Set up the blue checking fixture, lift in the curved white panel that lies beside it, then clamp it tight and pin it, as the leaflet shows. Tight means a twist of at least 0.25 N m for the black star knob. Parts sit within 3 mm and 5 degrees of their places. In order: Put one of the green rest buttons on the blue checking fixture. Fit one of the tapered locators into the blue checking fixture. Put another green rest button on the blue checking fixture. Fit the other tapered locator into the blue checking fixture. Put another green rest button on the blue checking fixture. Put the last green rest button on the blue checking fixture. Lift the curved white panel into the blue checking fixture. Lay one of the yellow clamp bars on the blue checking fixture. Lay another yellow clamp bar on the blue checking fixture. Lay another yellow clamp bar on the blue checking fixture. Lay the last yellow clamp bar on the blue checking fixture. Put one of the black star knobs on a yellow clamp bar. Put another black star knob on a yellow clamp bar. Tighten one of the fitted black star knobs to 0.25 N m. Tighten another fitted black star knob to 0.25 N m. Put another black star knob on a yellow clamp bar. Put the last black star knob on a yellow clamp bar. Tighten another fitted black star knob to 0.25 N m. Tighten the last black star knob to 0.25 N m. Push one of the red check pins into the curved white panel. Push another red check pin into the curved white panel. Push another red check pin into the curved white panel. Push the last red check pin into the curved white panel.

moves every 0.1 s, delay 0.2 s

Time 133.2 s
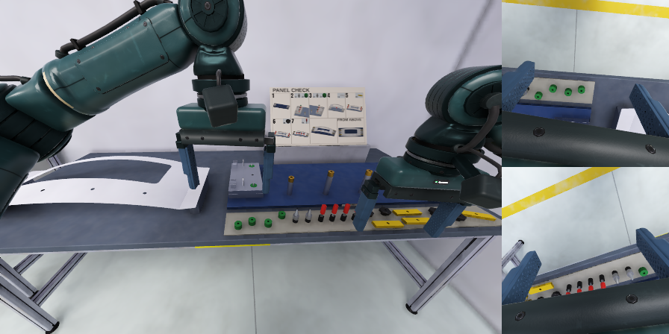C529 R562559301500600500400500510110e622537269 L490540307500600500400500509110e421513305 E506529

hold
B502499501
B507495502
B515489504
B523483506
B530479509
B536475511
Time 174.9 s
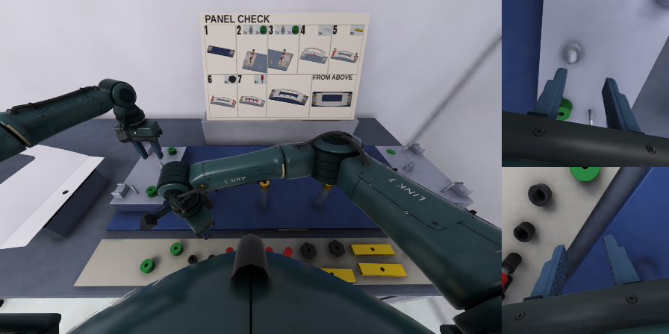C546 R465615299500600500429500571043e539552309 L414597357500600499400500500042e386540288 E500546

B478535499
B478535499
B479534499
B481532499
B483528499
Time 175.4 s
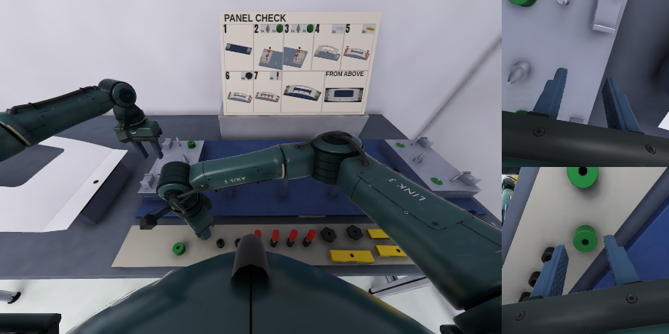C546 R465615299500600500429500570043e539552309 L414597357500600500400500500042e387540288 E500546

B485523499
B489518499
B493512500
hold
hold
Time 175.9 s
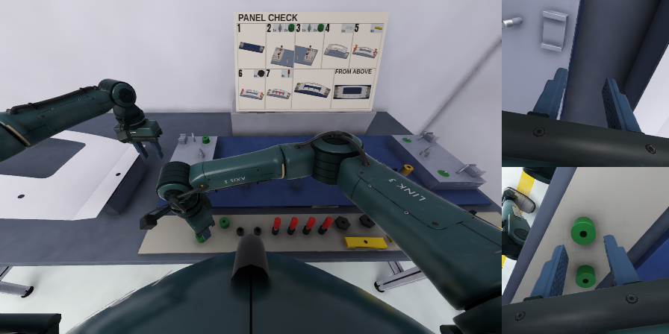C546 R465615299500600500429500571043e539552309 L414597357500600500400500500042e387540288 E500546

hold
hold
hold
R500508499
R499517498
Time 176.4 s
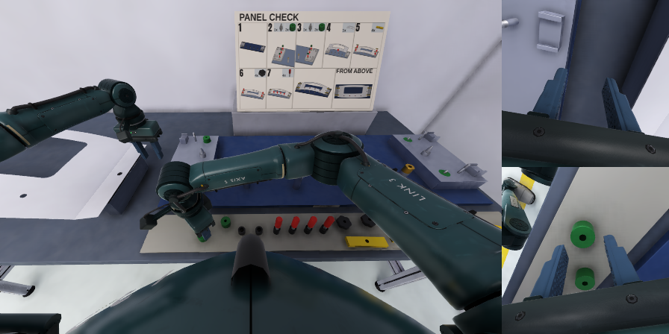C546 R465615299500600500429500570043e539552309 L414597357500600500400500500042e386540288 E500546

R498521497
R499519496
R500512498
hold
hold
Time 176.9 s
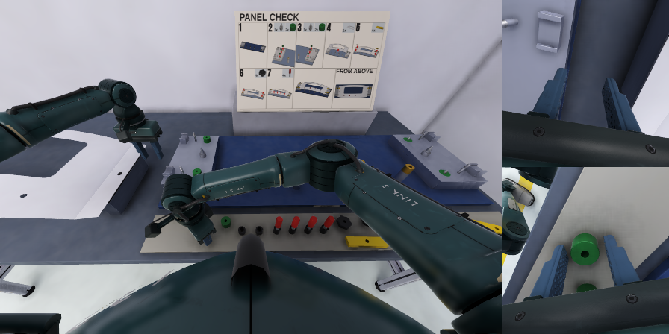C546 R464623298500600500429501571043e538556307 L414597357500600500400500500042e386540288 E500546

R500499500500500500460
R500499500501500500460
R500500500500500500463
R500500499500500500500
hold
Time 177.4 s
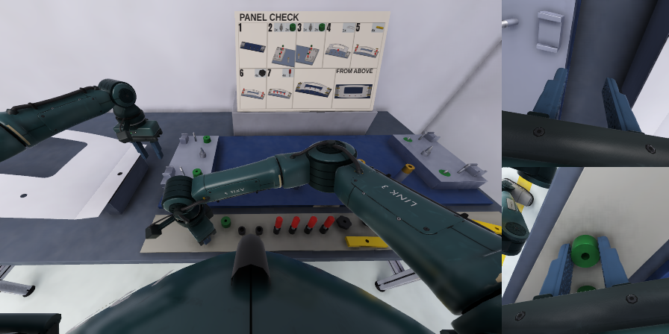C546 R464623298500600500429500571029e538557307 L414597357500600500400500500042e386540288 E500546

R500500500
hold
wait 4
R500491500
R500479500
R500465501
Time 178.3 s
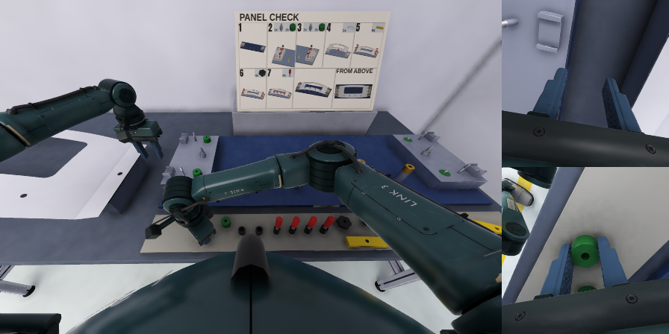C546 R464623298500600500429500571028e538556307 L414597357500600500400500500042e386540288 E500546

R502456502
R510457506
R520466512500499500500
R532477521499498500500
R541485528499498500500
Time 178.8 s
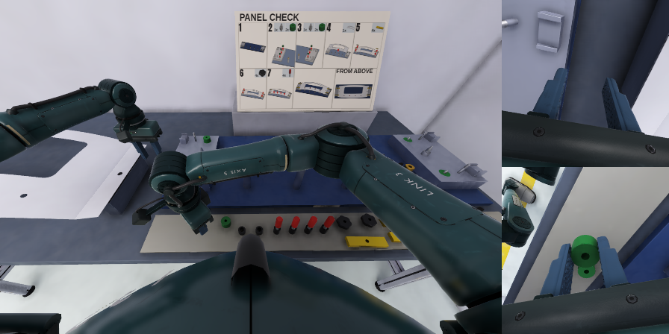C546 R466606299500600501429500571028e540547310 L414597357500600500400500500042e386540288 E500546

R548489532500497500500
R551489533500497499500
R552489534500497499500
R552489534
R552489534499497500500
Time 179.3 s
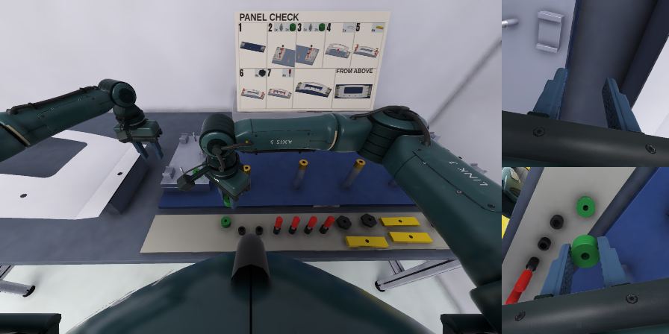C546 R490596315500600500426500567028e568541311 L414597357500600500400500500042e386540288 E500546

R552488534499497500500
R553489534500497499500
R553489534500498499500
R552489533500497500500
R552489534500497500500
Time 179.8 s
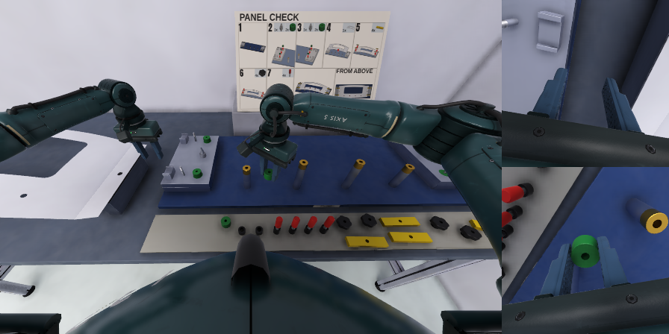C546 R518590333500600500422500563028e589538305 L414597357500600500400500500042e386540288 E500546

R553489534500497499500
R552488533500498499500
R551488533500497500500
R552489533500497500500
R552489534500497500500
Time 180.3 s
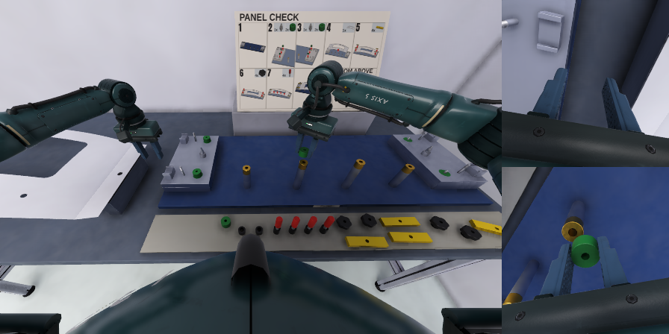C546 R545584352500600500419500559028e600535300 L414597357500600500400500500042e386540288 E500546

R552489534500497499500
R551489533500497499500
R548491531
R542496527501498500500
R533504522501497499500
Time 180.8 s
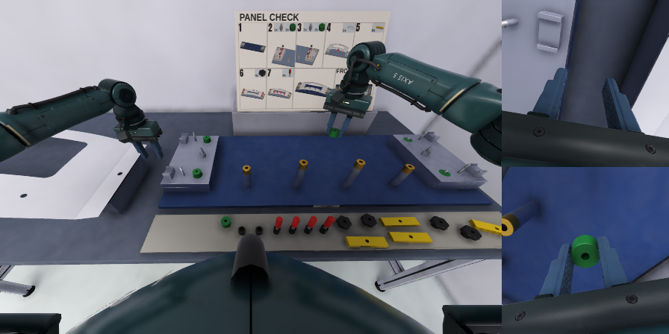C546 R572578370499600499416500555028e598532301 L414597357500600500400500500042e386540288 E500546

R521519515
R511533508
R504547503
R501552501
R500545500
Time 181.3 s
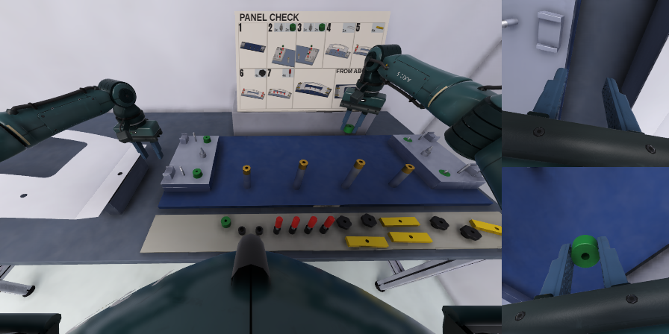C546 R585587378500600500415500553028e593537304 L414597357500600500400500500042e386540288 E500546

R499530500
R499514500
hold
R500500500
hold
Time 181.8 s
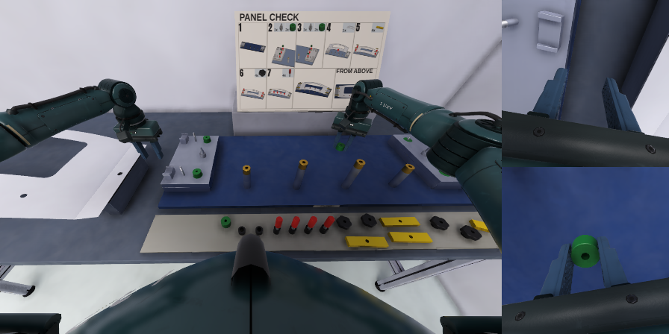C546 R585604378500600500415500553028e592544304 L414597357500600500400500500042e386540288 E500546

hold
B501498500
B502494500
B503490500
B503487500
B504484500
B506480501
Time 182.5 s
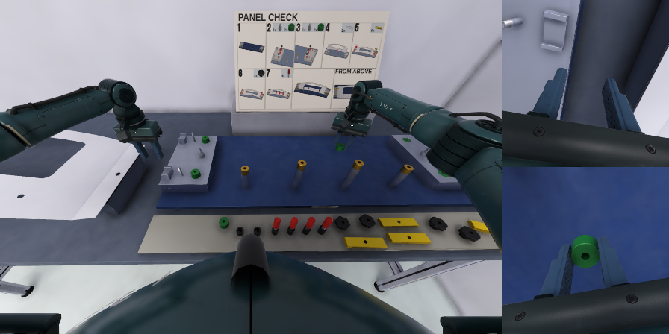C546 R585604378500600500415500553028e593544304 L414597357500600500400500500042e387540288 E500546

B507477501
B508474501
B508471500
B509468501
B510466501
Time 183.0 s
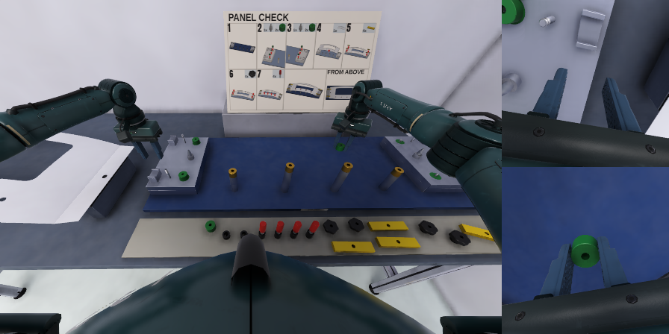C546 R585604378500600500415500553028e592544304 L414597357500600500400500500042e386540288 E500546

B511464501
B511462500
B511461501
B511460501
B511460501
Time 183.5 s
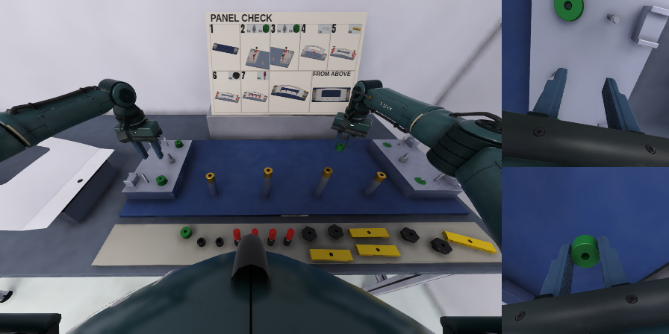C546 R585604378500600500415500553028e594544304 L414597357500600500400500500042e388540289 E500546

B511461501
B511461501
B511461501
B511462501
B511464501
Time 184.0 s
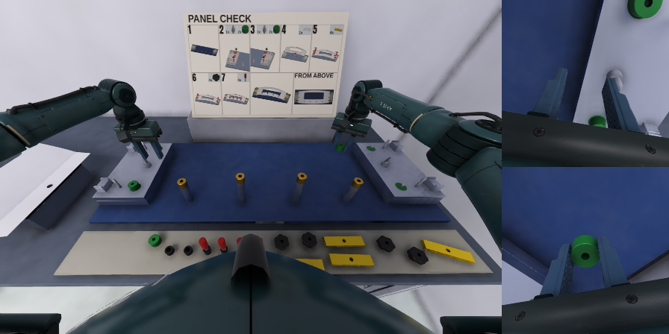C546 R585604378500600500415500553028e594544304 L414597357500600500400500500042e389540289 E500546

B510466500
B509468500
B509470501
B508473501
B507476501
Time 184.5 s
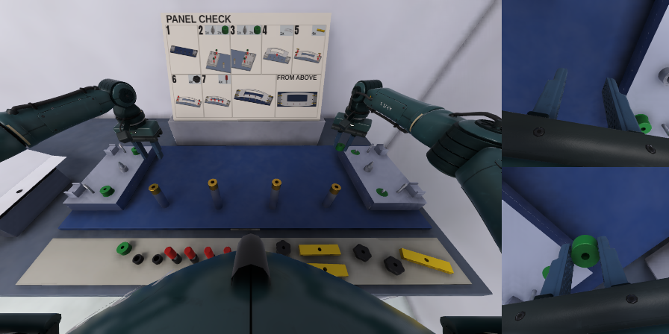C546 R585604378500600500415500553028e592544304 L414597357500600499400500500042e386540288 E500546

B506479500
B505482500
B504485500
B503489500
B502493500
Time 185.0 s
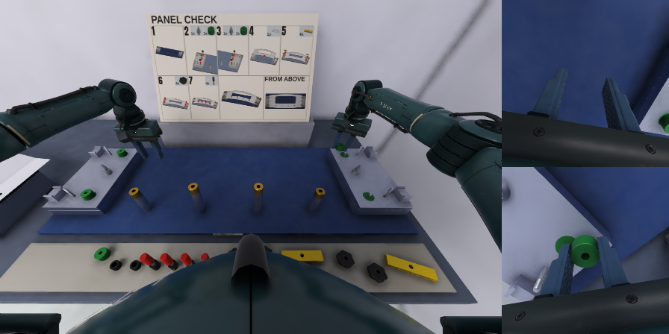C546 R585604378500600500415500553028e593544304 L414597357500600499400500500042e387540288 E500546

hold
hold
hold
R503501498
R506502496500499500500
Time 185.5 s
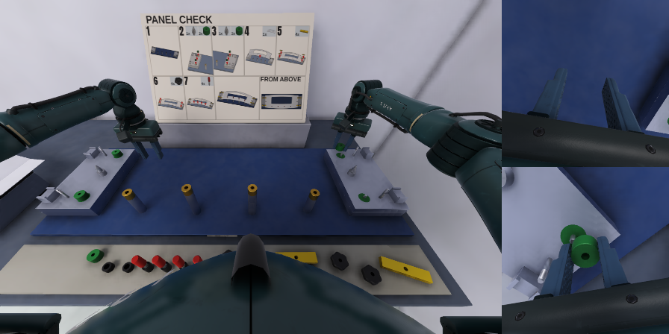C546 R585604378500600500415500553028e592544304 L414597357500600500400500500042e386540288 E500546

R508502495
R507502495500499500500
hold
hold
hold
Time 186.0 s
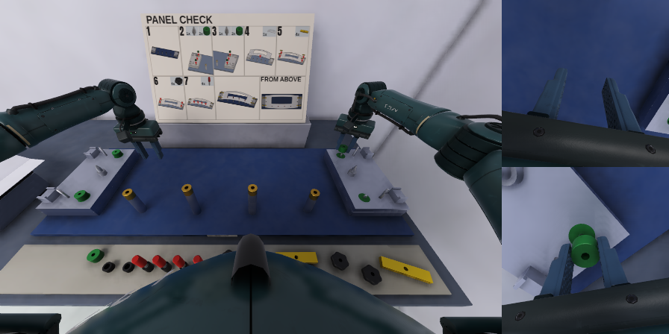C546 R588605377500600500414500552028e595544302 L414597357500600500400500500042e386540288 E500546

R500500500
R500502499
R500504498
R500506498
R500506499
R500506499
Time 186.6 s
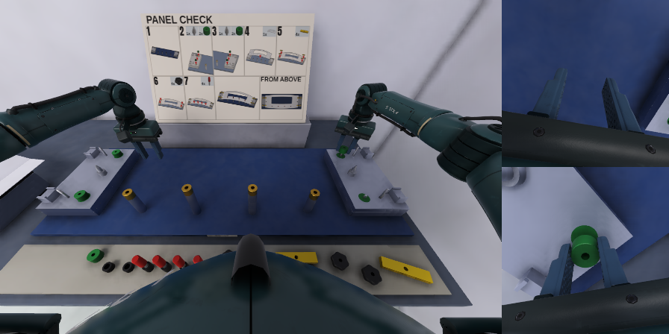C546 R588606376500600500414500551028e596545301 L414597357500600500400500500042e386540288 E500546

R500506500
R500506500
R500506500
R500505500
R500505500
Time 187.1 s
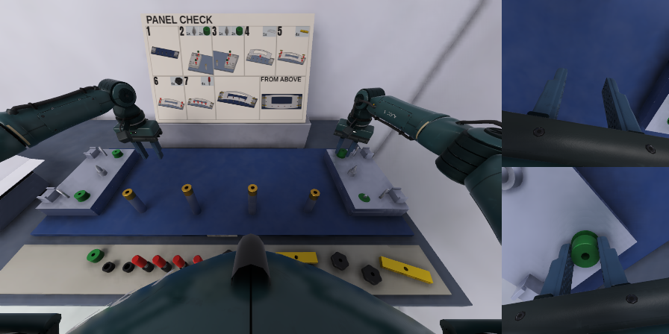C546 R588609376500600500414500551028e596546301 L414597357500600500400500500042e386540288 E500546

hold
R500503500
hold
hold
R500500500
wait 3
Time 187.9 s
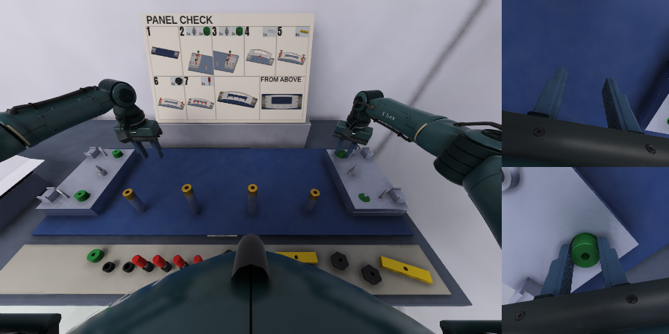C546 R588610376500600500414500551028e596546301 L414597357500600500400500500042e386540288 E500546

R500501500500500500514
hold
hold
hold
R500496500
R500489500
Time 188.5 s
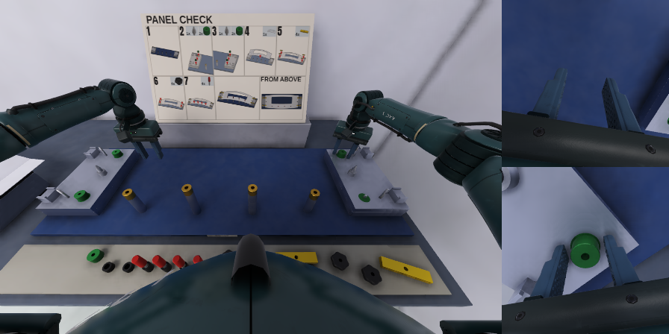C546 R588610376500600500414500551042e596547301 L414597357500600500400500500042e386540288 E500546

R498480498
R490473493
R480473485
R470481476
R461489469
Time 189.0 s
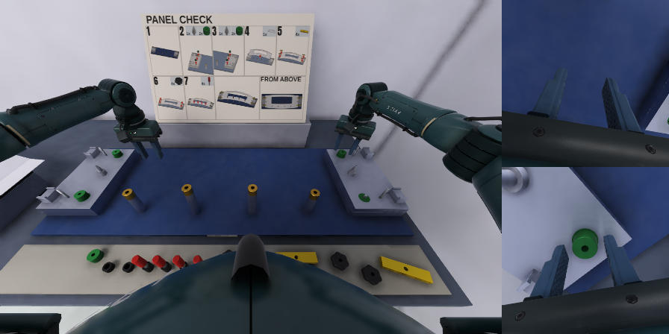C546 R586603374500600500414500551042e598543300 L414597357500600500400500500042e386540288 E500546

R455493465
R451493463
R450493462
R449493461
R450494461500500501500
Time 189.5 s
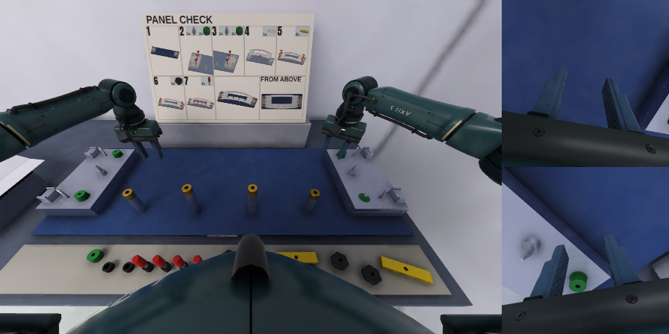C546 R563596356500600500414500551042e607541294 L414597357500600499400500500042e386540288 E500546

R449494462
R449494462
R448493461
R450493461e479495515
R450494461500500500500
